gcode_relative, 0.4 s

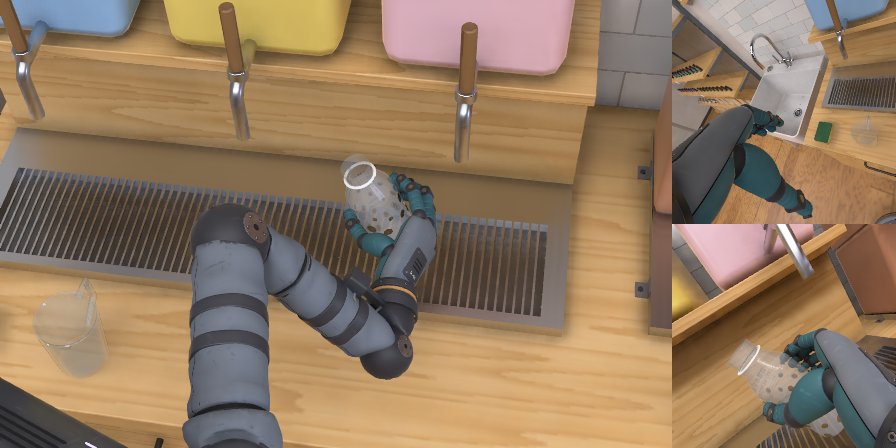R 374 -563 141, 97 -12 -21, -6 -96 28, 57, tips 16 12 125, 21 84 125, 4 84 125, -12 84 122, -27 87 109. L 382 -36 461, 0 0 -100, -100 0 0, 96, tips 15 12 123, 21 -106 124, 4 -106 125, -13 -107 122, -28 -104 102. Camera -339 -81 1257, 51 -30 -80, -57 -82 -5

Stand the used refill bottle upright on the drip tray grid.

T1 G91 G1 X2.9 Y3.0 Z-5.8 A10.0 B-8.7 C-0.6 S42.9
